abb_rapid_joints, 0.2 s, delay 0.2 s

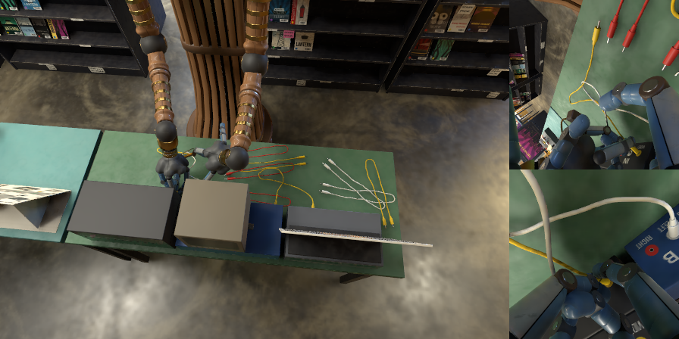R joints -32 4 13 87 -10 -59 17, 685 -71 838, 52 3 -85, 85 6 52, 0, tips 0 16 153, 11 -1 179, 0 -24 111, -9 0 178. L joints -7 15 5 80 35 -114 -88, 550 62 917, -36 -53 -77, 4 81 -58, 25, tips 0 22 163, 144 0 160, 0 -22 163, -146 0 157. Torso joints 588. Base. Camera 1104 346 2061, -41 -7 -91, -11 99 -3
T_ROB_R: MoveAbsJ [-31.8,3.5,13.2,86.6,-9.9,-59.3,17.3], vmax, fine, tool0;
T_ROB_R: g_MoveTo 0.0;
T_ROB_R: Set_thumb [0.0,16.3,152.6];
T_ROB_R: Set_index [10.6,-0.6,179.0];
T_ROB_R: Set_middle [-0.1,-24.1,111.3];
T_ROB_R: Set_ring [-8.8,0.1,177.7];
T_ROB_L: MoveAbsJ [-7.0,14.9,5.0,79.7,34.8,-113.7,-88.0], vmax, fine, tool0;
T_ROB_L: g_MoveTo 25.2;
T_ROB_L: Set_thumb [0.0,22.3,162.6];
T_ROB_L: Set_index [143.9,-0.2,159.5];
T_ROB_L: Set_middle [-0.2,-22.5,162.8];
T_ROB_L: Set_ring [-146.0,0.0,157.4];
Set_torso [588.3];
Set_base [0.0,0.0,0.0];

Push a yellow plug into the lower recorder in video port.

T_ROB_R: MoveAbsJ [-31.4,4.6,13.5,85.9,-9.7,-59.6,16.5], vmax, fine, tool0;
T_ROB_R: Set_thumb [0.0,19.4,149.8];
T_ROB_R: Set_index [-5.6,-0.2,169.3];
T_ROB_R: Set_middle [-0.1,-25.7,113.1];
T_ROB_R: Set_ring [5.4,1.6,169.1];
T_ROB_L: MoveAbsJ [-7.0,15.0,5.0,79.5,34.8,-113.7,-88.0], vmax, fine, tool0;
T_ROB_L: g_MoveTo 25.1;
T_ROB_L: Set_thumb [0.0,22.0,162.6];
T_ROB_L: Set_index [146.5,-0.2,157.0];
T_ROB_L: Set_middle [0.1,-22.3,162.3];
Set_base [0.0,-0.1,0.0];
